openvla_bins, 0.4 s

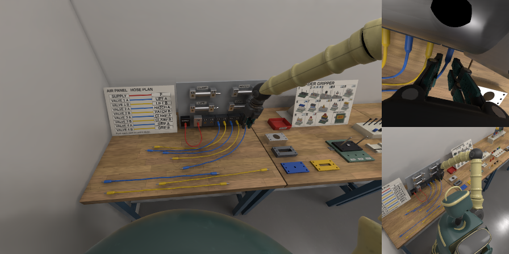R 340 -19 788, -1 65 76, 100 -5 5, 24. Head 6 43. Camera 610, 0 -73 -68

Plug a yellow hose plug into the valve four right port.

128 123 119 128 128 128 54 128 128
